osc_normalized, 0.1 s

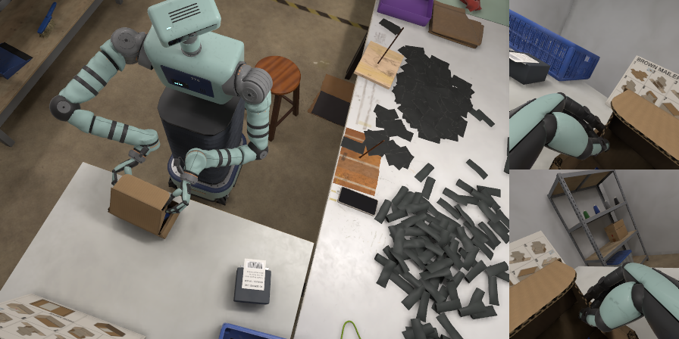R 534 -101 863, 87 40 -29, 42 -91 1, 5, tips 13 30 104, 18 49 107, 3 47 105. L 546 78 864, 74 -60 -29, -63 -78 0, 7, tips 12 -30 105, 19 -51 107, 3 -47 106. Base. Camera 819 379 1992, -42 -4 -91, -30 95 10

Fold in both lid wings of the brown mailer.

[-0.008, -0.004, -0.018, 0.000, 0.000, 0.000, 1.00, 0.000, 0.000, 0.000, 0.000, 0.000, 0.000, 0.000, 0.000, 0.000, -0.008, 0.001, -0.018, 0.000, 0.000, 0.000, 1.00, 0.000, 0.000, 0.000, 0.000, 0.000, 0.000, 0.000, 0.000, 0.000, 0.000, 0.000, 0.000]
